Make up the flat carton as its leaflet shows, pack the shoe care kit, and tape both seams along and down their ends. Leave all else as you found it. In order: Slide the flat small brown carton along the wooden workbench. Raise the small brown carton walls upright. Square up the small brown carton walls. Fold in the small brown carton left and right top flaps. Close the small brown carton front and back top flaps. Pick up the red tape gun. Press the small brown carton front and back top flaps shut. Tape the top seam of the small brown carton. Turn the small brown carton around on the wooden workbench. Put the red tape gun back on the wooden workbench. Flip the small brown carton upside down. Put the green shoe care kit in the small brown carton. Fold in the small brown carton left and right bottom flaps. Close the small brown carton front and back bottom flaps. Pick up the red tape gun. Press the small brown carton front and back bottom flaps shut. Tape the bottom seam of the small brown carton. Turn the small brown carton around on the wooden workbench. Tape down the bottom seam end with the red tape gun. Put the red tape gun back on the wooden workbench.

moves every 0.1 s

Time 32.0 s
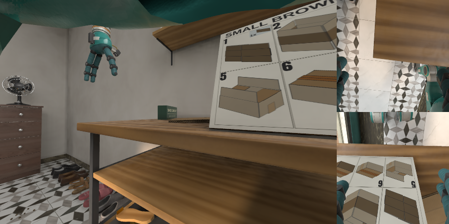C499 R535449290500600500413500549126t500425646i512574647m488574647e593426259 L439465356500600500587500451126t500575645i512426647m488426647e396437304 E528499

hold
E490505
E466518
E433535
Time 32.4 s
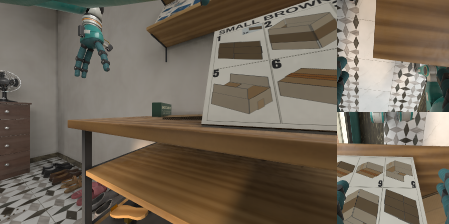C501 R530448292500600500409500542126t500425646i512574647m488574647e591425265 L430464351500600500591500458126t500575645i512426647m488426647e390436295 E524501

E401552
E380563
E375565
E387559
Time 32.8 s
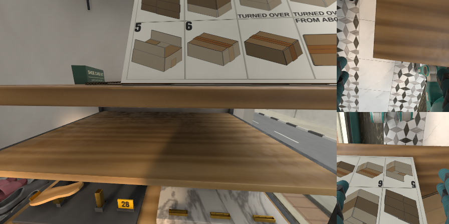C516 R495442298500600500400500493126t500425646i512574647m488574647e561419303 L379458301500600500600500507126t500575645i512426647m488426647e371430233 E495516

E415544
E450526
hold
hold
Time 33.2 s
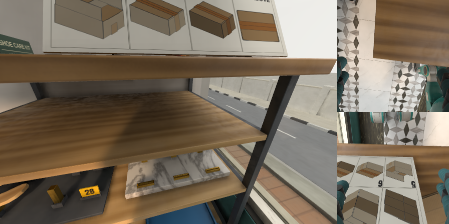C523 R479439295500600500404500471126t500425646i512574647m488574647e541416315 L365455271500600500596500529126t500575645i512426647m488426647e372427204 E482523

hold
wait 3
R500499500 L500499500
R500496500e500496499 L500496500e500497500
R500492499e501492498 L500492499e500493499
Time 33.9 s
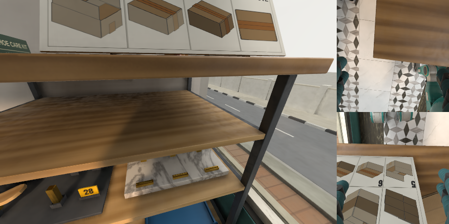C523 R479438295500600500405500470126t500425646i512574647m488574647e541416315 L364454271500600500595500530126t500575645i512426647m488426647e373427203 E482523

R500488499e501487497 L500487499e501488499
R500483499e501483496 L500483499e502482498
R501479499e501479495 L500479500e504476498
R501476500501500500500e501477495 L501475500501500500500e506473499
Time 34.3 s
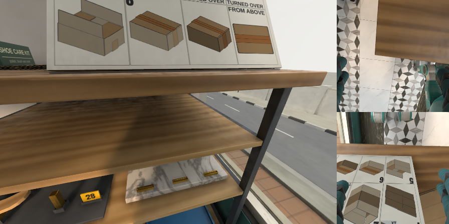C523 R479437294500600500405500470126t500425646i512574647m488574647e542415313 L364453270500600500595500530126t500575645i512426647m488426647e374425203 E482523

R500475500e500478494 L501475500e506473499
R499477500e500479495 L500477500e505475499
R500480500e501480496 L499480500e504477499
R500482500e502481497 L500481500e503478499
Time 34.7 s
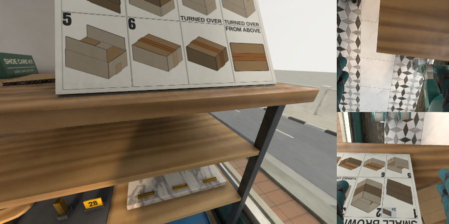C523 R479436294500600501405500470126t500425646i512574647m488574647e542414311 L365452270500600501595500530126t500575645i512426647m488426647e376422202 E482523

R500481500e502480497 L500480500e504477499
R500479500e502479496 L500479500e505475499
R500479500e502480496 L500480500e504476499
R500479499e501479496 L500479500e504476499
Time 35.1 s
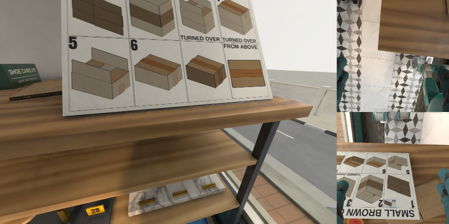C523 R479435293500600501405500470126t500425646i512574647m488574647e542413308 L365451269500600501595500530126t500575645i512426647m488426647e378421201 E482523

R500479499e502479496 L500479500e504475498
R500478500e502478496 L500478500e505474498
R500477500e501478496 L500477500e505473498
R500477499501500501500e501478495 L500476499501500501500e506472497
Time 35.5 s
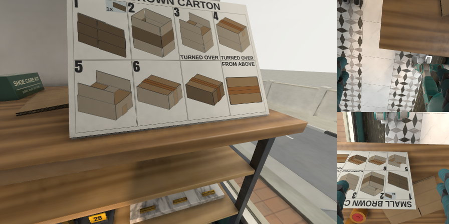C523 R480435292500600501404500470126t500425646i512574647m488574647e543413305 L365451268500600501595500530126t500575645i512426647m488426647e381419199 E482523

R500479499e502479496 L500478499e506473497
R501479499e502479495 L501479499e506474498
R501480500e501479495 L501480500e506474498
R500481500e501480495 L500480500e506473498
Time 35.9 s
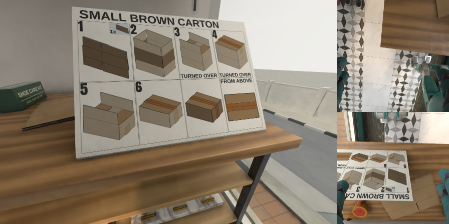C523 R480436290499600502405500470126t500425646i512574647m488574647e544414302 L366451266499600502595500530126t500575645i512426647m488426647e384417197 E482523

R500479499e501478493 L500478499e507471498
R500479499e502478493 L500479499e508470497
R500479499e501478491 L500479499e510468498
R500478500e501478490 L500479500e512467499
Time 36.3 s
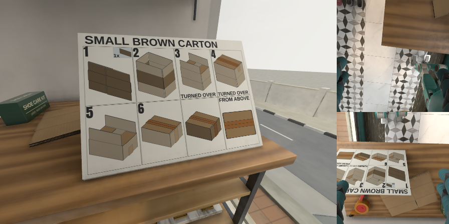C523 R481438288499600502405500470126t500425646i512574647m488574647e545416297 L366454265499600502595500530126t500575645i512426647m488426647e388415195 E482523

R500480501e502479488 L500480501e513468501
R500485502e503481487 L500485502e514470503
R499490502e504484487 L499490502e514474505
R499496503499500499500e502491491 L499496502499500499500e509485506
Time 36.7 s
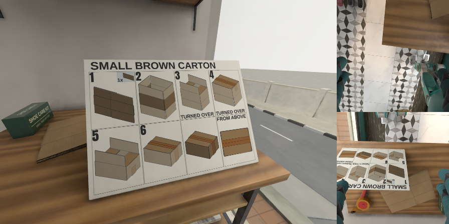C523 R481444288499600502405500470126t500425646i512574647m488574647e547421291 L367460264499600501595500530126t500575645i512426647m488426647e394415195 E482523

R499501504498500499500 L499502503
R499503504 L498504502499500500500
hold
hold
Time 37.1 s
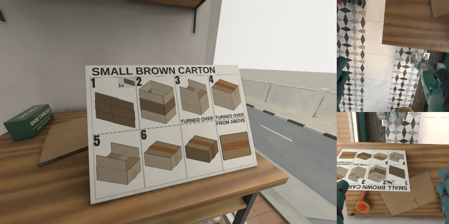C523 R481447289500600499405500470126t500425646i512574647m488574647e547423290 L366463265500600499595500530126t500575645i512426647m488426647e395416197 E482523

L501497498
hold
R504503512e508498500
R510508527e516496500
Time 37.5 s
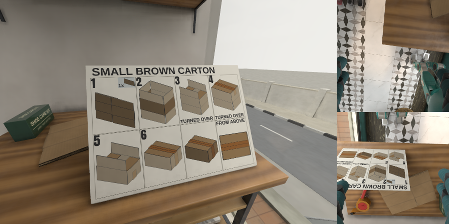C523 R481447291500600500405500470126t500425646i512574647m488574647e548423290 L366463265500600500595500530126t500575645i512426647m488426647e395416197 E482523

R515511534e520495500
R515512535e519495499
R514514535e516497500
R513513534e513500501
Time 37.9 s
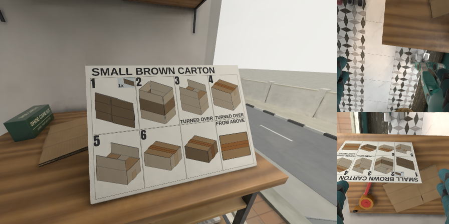C523 R487453306500600499405500470126t500425646i512574647m488574647e555421290 L366462265500600500595500530126t500575645i512426647m488426647e395416197 E482523

R514512534
R515512536
R515513537501500500500
R515513536
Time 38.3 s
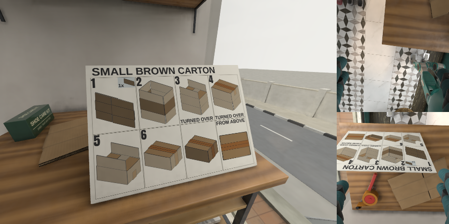C523 R494459322500600499405500470126t500425646i512574647m488574647e558425293 L366462265500600500595500530126t500575645i512426647m488426647e395416197 E482523

R514513534
R514513534e502508505
R514513535
R513513536501500501500
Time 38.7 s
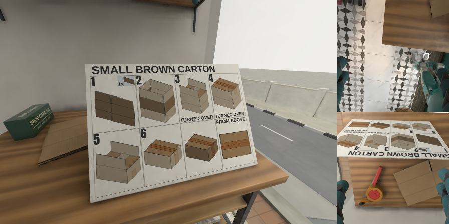C523 R500464337500600499405500470126t500425646i512574647m488574647e558429296 L366462265500600500595500530126t500575645i512426647m488426647e395416198 E482523

R512512534
R514513533
R510509522
R504503509
